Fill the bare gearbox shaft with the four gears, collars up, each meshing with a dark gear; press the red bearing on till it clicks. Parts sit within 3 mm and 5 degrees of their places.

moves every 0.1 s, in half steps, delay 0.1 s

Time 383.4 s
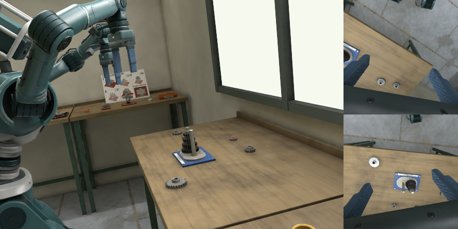C511 R460514518500600499446501584110e428480452 L433528587501600500446500584110e380498634

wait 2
B502497500
B503493499
B505489499
B506485499
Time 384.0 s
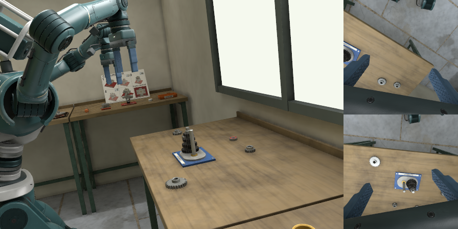C511 R461514517500600499446501584110e429480451 L434528586501600500446501584110e381498634

B508482499
B509480498
B511477498
B512474497
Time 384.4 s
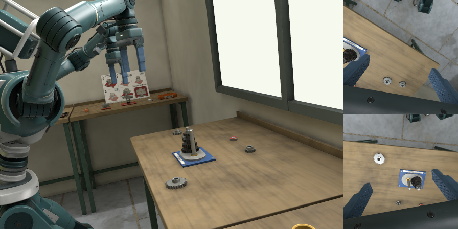C511 R468514511500600499446501584110e435480447 L442528580501600500446501584110e388498629

B513471497
B514469497
B515467497
B516465497
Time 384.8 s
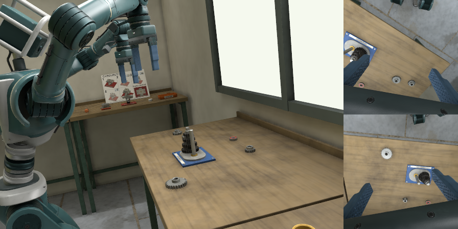C511 R480514502500600499447501585110e446480439 L454528572501600500447501585110e400498622

B516464497
B516463497
B517462497
B518461496
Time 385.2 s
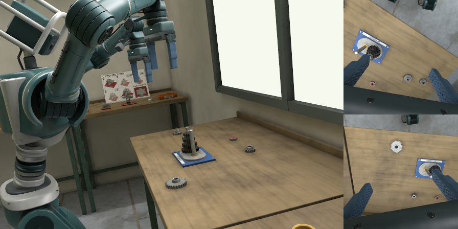C511 R494514492500600499448501585110e459480428 L469528561501600500448501585110e415498612

B518460496
B518460496
B518461497
B518461497
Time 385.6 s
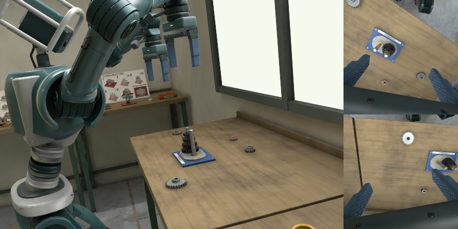C511 R509514480500600499449501586110e473480417 L485528550501600500449500586110e432498601

B517463497
B516464496
B515466497
B515467497
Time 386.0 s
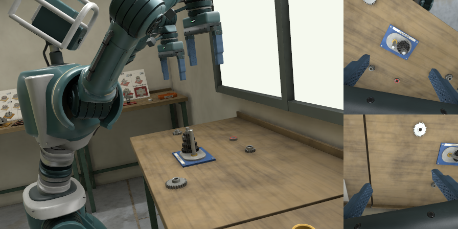C511 R524514468500600499449501586110e487480406 L500528539500600500449500586110e447498590

B514468497
B513471497
B512474498
B511477498
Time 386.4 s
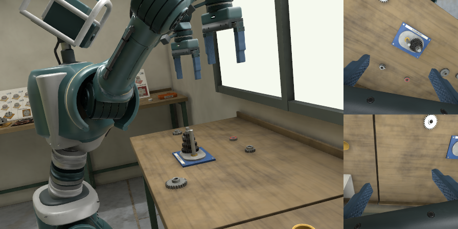C511 R535514459500600499450501587110e498480396 L512528529500600500450500587110e460498581

B509480498
B507483498
B506486499
B505489499
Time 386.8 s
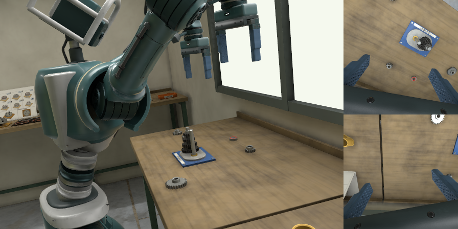C511 R542514453500600499451501587110e506480390 L519528524500600500451500587110e469498575

B503493500
B502497500
hold
hold
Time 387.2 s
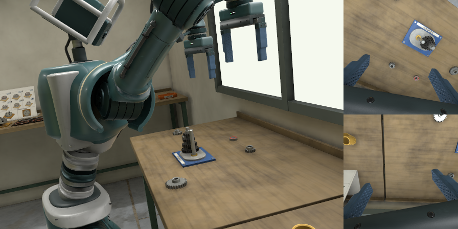C511 R545514451500600499451501587110e509480388 L522528522501600500451500587110e472498573

hold
hold
L509512504501498498496e497494501
L520528509502496496487e492488503
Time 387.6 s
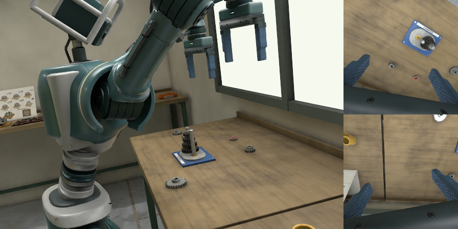C511 R544514451500600499451501587110e509480388 L522529522501600500451501587110e472498573

L537550516502492494500e496490500
L549570523505488493489e503506499
L556582526506486492500
L556588526506486492489
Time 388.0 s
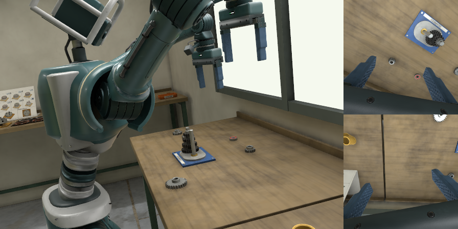C511 R544514451500600499451501587110e509480388 L530541526505600503445500583087e471497573

L558586527507486490500
L558584527507486490489
L558588527506486492500e522542483
L556592526508486492490e522544479
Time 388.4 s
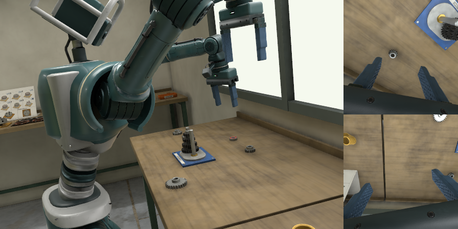C511 R544514451500600499451501587110e509480388 L543559532510599508436500577068e476506571

L555592524508486492500e523544473
L554592521506486492489
L550590519508486491500
L542586518508486491494
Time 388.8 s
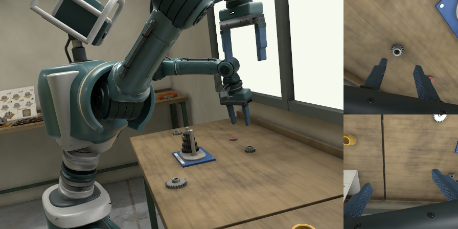C511 R545514451500600499451501587110e509480388 L555579537514598514428500570048e481516565

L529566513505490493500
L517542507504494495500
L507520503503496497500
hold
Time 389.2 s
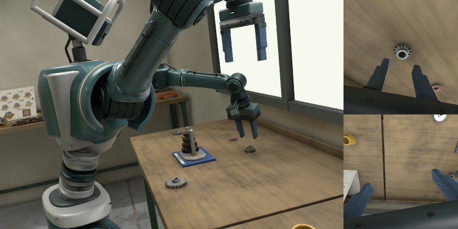C511 R545514451500600499451501587110e509480388 L560592539517597520424500565044e483525560

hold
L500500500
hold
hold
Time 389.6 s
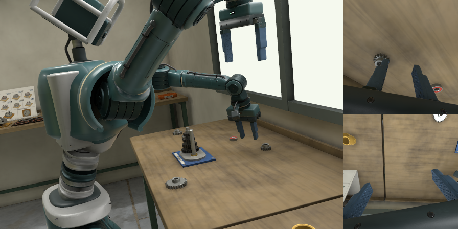C511 R545514451500600499451501587110e509480388 L560592539517596520424500565044e484526559

L509500499501506498500
L517498501503512497500
L530498500507520494500
L539500501508526492500
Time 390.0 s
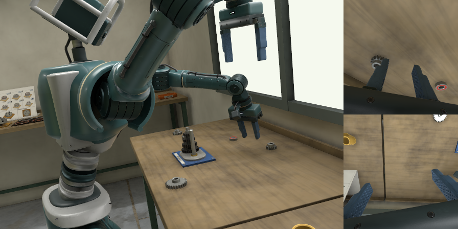C511 R545514451500600499451501587110e509480388 L563592539520596521428500569044e484526558

L534500502508522492500
L524498504504514495500
L513500501502508496500
hold
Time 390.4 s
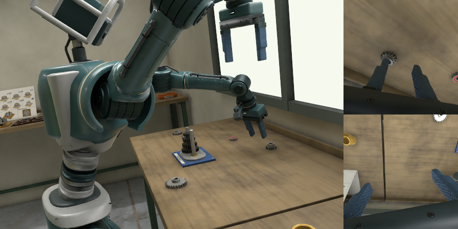C511 R545514451500600499451501587110e509480388 L569592540527594521438500579044e485527554

hold
hold
hold
L498500504 B500500499
L497500512 B499499497
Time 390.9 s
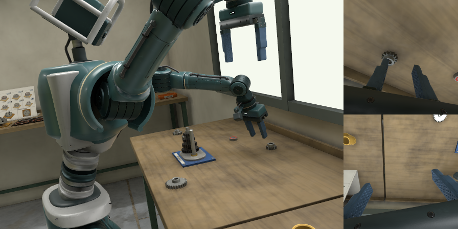C511 R545514451500600499451501587110e509480388 L570592540528594521439501579044e485528554

L495500517500498500500 B498498494
L494498524500496500500 B497497492
L492498529500494500500e493488521 B497497489
L489500537500494500500 B497496487
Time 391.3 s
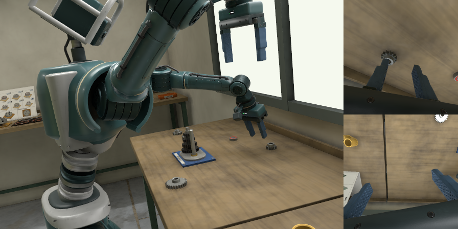C511 R544514448500600499452501588110e507480386 L569592540528594521439501579044e485527556

L488500543500494500500 B496495486
L488502547499494502500 B495494484
L486500553500492500500 B494494482
L482500558500492500500 B494494480
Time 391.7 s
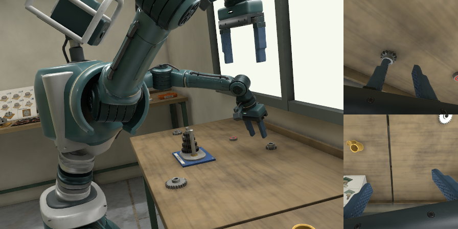C511 R542514440500600499457501590110e503480380 L569592540527594521438501579044e486526557

L483500560500492500500 B494493479
L481500564500490500500 B494493478
Re500502500 L481500564500490500500e480490542 B493492478
L480498568500490500500 B493492477
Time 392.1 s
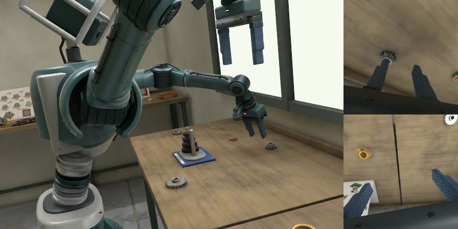C511 R538514429500600499462501593110e495480371 L569592541528594521438501579044e486525559

L480498568500490500500 B493492476
L481500570499490502500 B493493476
L482502568499490502500 B493493477
L480502568500490500500 B493492477
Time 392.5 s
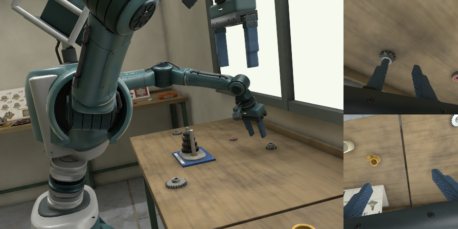C511 R533514417500600499469501595110e487480363 L569592541527594521438501578044e487524560

L481500564502492501500e475490537 B494492477
L483498560502492501500e480488533 B494493478
L484500558500492500500 B494493479
L484502558500492500500 B494494481
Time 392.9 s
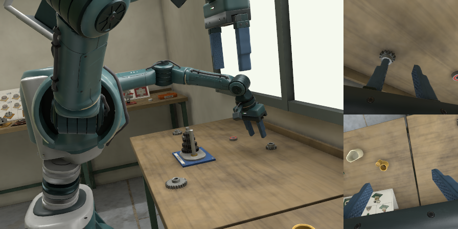C511 R528514405500600499476501597110e478480354 L569592541527594521438500579044e487523560

L485500550500492500500 B495494482
L487500545500492500500 B495495484
L489500541500494500500 B496495486
L490500535500496500500 B496496488
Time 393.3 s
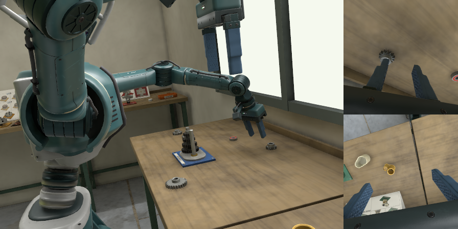C511 R523514397500600499481501598110e470480348 L569592541527594521438500578044e487523560

L492500529500496500500 B497497490
L495500522 B498497492
L496500514500498500500 B499498495
L499500506 B499499497
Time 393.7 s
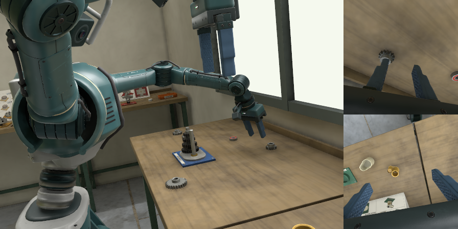C511 R520514393500600499483501599110e465480345 L569592541528594521438501579044e487523560

L498500504
hold
hold
hold
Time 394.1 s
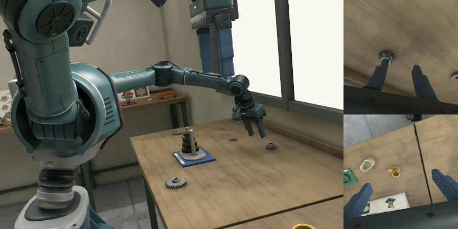C511 R520514392500600499484501599110e465480345 L568592541528594521438501579044e487523560

L509500499500506500500
L520500498500512500500
L539502495500520500500
L553502494500526500500
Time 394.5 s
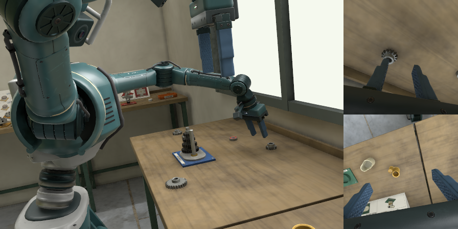C511 R520514392500600499484501599110e465480345 L571592541529594519443501582044e487523559

L545502497500524500500
L529500497500516500500
L513500499500508500500
hold
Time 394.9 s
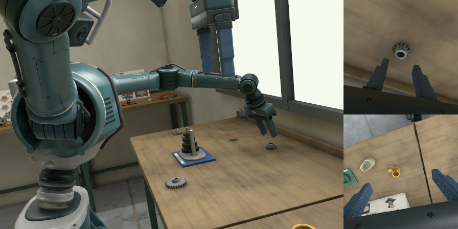C511 R520514392500600499484501599110e465480345 L580592540531594515456500590044e491527552

hold
hold
L500506500
L500518500500500500493
L500532500
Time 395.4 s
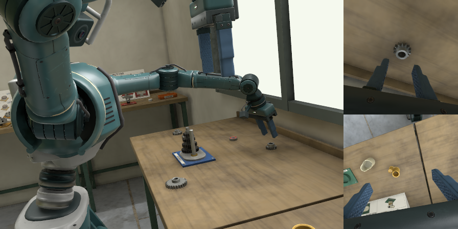C511 R520514392500600499484501599110e465480345 L580593540531594515456500590044e492527551

L498540499
L498536499
L498526499
L501512498
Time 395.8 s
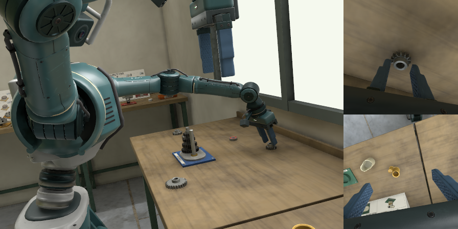C511 R520514392500600499484501599110e465480345 L580600540531594514456500590037e492531550

hold
hold
L498500499500500500463
hold
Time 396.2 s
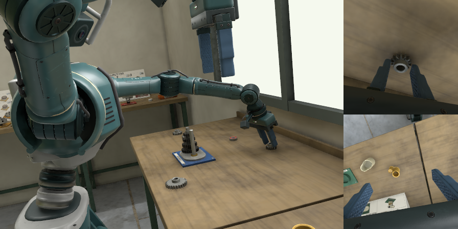C511 R520514392500600499484501599110e465480345 L580601540531594514456501590037e492532550

hold
hold
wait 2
L502486501
L497468501e499476508
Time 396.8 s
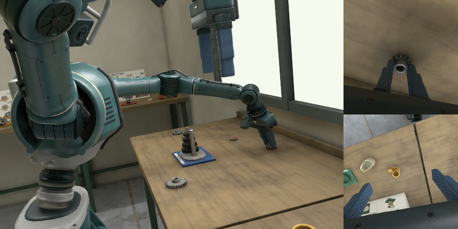C511 R520514392500600499484501599110e465480345 L579601540531594514456501590025e492532550

L476446501500490500500
L449432498500480500500
L425436496500474500500
L412442497500470500500
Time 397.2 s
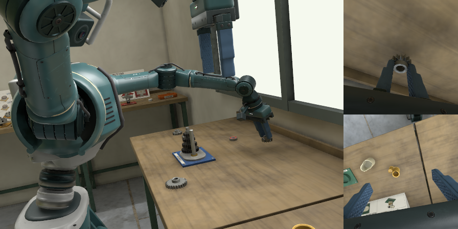C511 R520514392500600499484501599110e465480345 L574591540530594517450501587025e489524556

L407446499500466500500e456452551
L407446499499464502500
L404448500499464502500
L402448501499464502500
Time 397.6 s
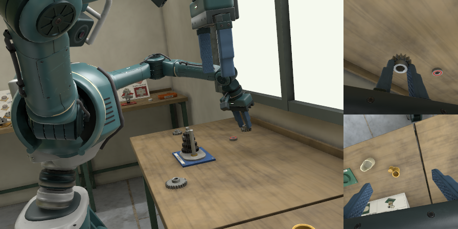C511 R520514392500600499484501599110e465480345 L555579539526594523431501572025e480514568

L402448500499464502500
L404452496501464503500e460470527
L402466495501464503500e465476522
L398482493499464502500e464488524
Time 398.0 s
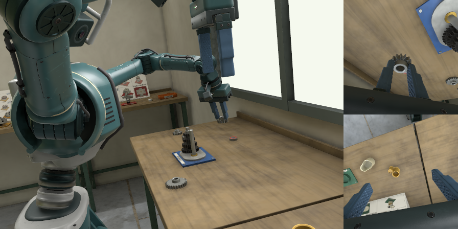C511 R520514392500600499484501599110e465480345 L535568539519594529415501552025e470509575

L396500495500464500500e463498525
L404510496500468500500e467502521
L425514496501476503500
L451510497501484503500
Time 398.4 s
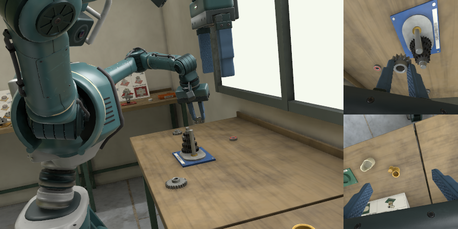C511 R520514392500600499484501599110e465480345 L513567538512594533404502529025e462507581

L477504499499490502500
hold
L498500499500500500500
hold
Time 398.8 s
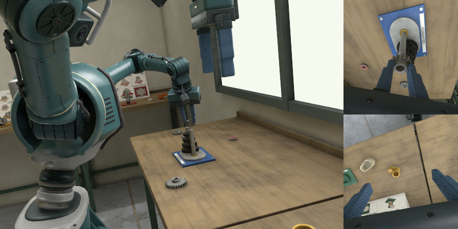C511 R520514392500600499484501599110e465480345 L507568538508594533402500521025e461508582

L500500500
L500502500
L500510500
L499518497
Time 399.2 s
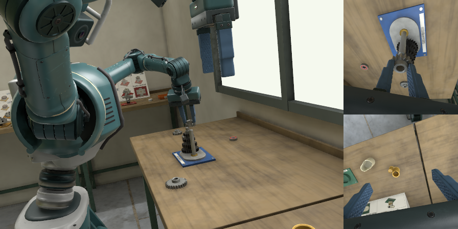C511 R520514392500600499484501599110e465480345 L507569538508594534402501522025e461508582

L499520497
L499520497
L501524498
L500532500
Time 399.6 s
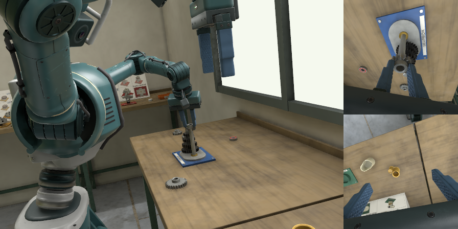C511 R520514392500600499484501599110e465480345 L507573538508594534402501522025e461510582

L500548500
L498558499
L498560499e510520498
L498558499
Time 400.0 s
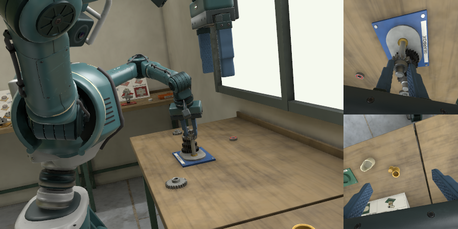C511 R520514392500600499484501599110e465480345 L507583538508594534402500522025e463514581

L498544499
L499530497
L499514497
hold
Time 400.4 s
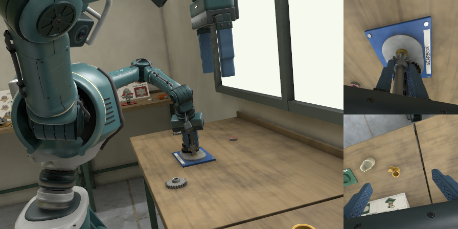C511 R520514392500600499484501599110e465480345 L507592538508594534402501522025e465518581

hold
hold
L498504499
L499508497
L499510497
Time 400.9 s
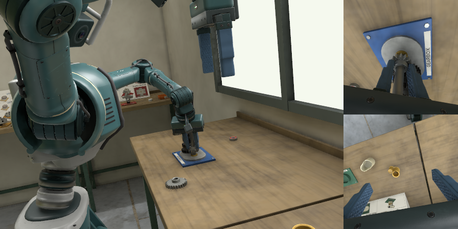C511 R520514392500600499484501599110e465480345 L507594538508594534402501522025e465519581

L499510497
L498512499
L498510499
hold
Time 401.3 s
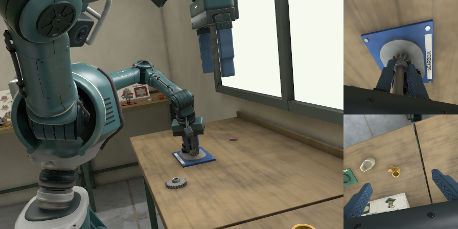C511 R520514392500600499484501599110e465480345 L507596538508594534402501522025e466520580

hold
L500500500500500500515
L500498500500500500508
L500496500
L500490500
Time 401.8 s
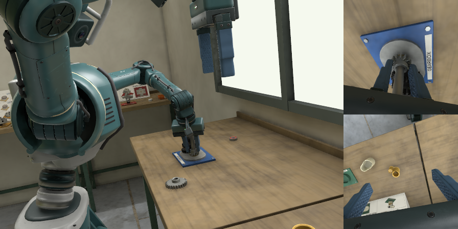C511 R520514392500600499484501599110e465480345 L507596538508594534402501522035e466520580

L500478500
L500462500
L501432498e490466502
L500408500e482452506
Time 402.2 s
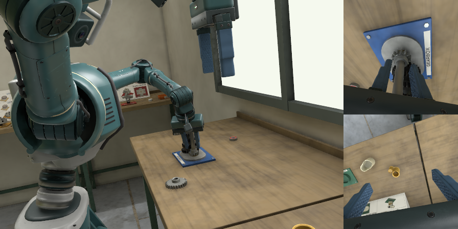C511 R520514392500600499484501599110e465480345 L507592538508594534402501522033e465518581

L499402513497500501500
L494414534
L489444567497500501500
L485478596495502502500
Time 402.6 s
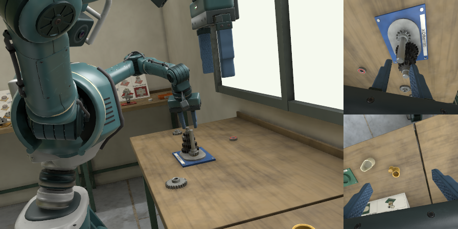C511 R520514392500600499484501599110e465480345 L506572541508594533402501522033e458510584

L481498611495502502500
L482504614495502502504
L482510608495502502500
L483516606495502502500
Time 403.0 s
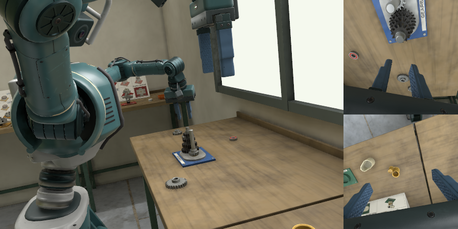C511 R520514392500600499484501599110e465480345 L503570563507596528403501524033e438516592

L482524603495502502500
L482532603496502500500
L482534603496502500500
L479536604495502502507
